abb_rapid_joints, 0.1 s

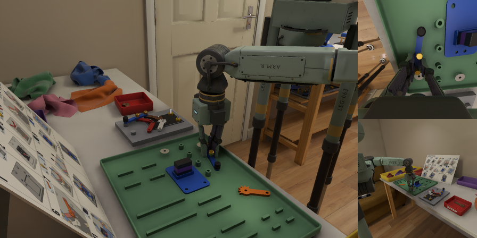R joints -54 103 86 130 77 85 44, 581 -78 23, 0 0 -100, 87 -50 0, 14. Torso joints 590. Camera 1118 265 436, -68 -57 -45, -64 76 1
MoveAbsJ [-53.8,102.9,85.6,129.8,77.2,85.2,43.7], vmax, fine, tool0;
g_MoveTo 13.7;
Set_torso [589.9];

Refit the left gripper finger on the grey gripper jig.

MoveAbsJ [-53.8,102.9,85.7,129.9,77.4,85.1,43.7], vmax, fine, tool0;
g_MoveTo 11.0;
